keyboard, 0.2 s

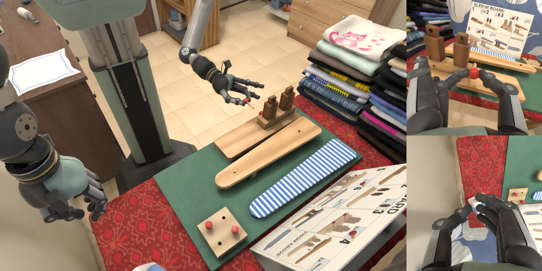R -253 436 197, 0 100 0, 84 0 55, 6, tips 0 -13 145, 23 11 146, 0 11 146, -23 11 146. L 110 618 678, 66 16 -74, -73 -10 -67, 12, tips 0 15 144, 23 -89 140, 0 -14 146, -23 -78 145. Camera 730, -5 76 64, 100 6 0

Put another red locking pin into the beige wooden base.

L> d22 f10 w19 e1 l4 x12
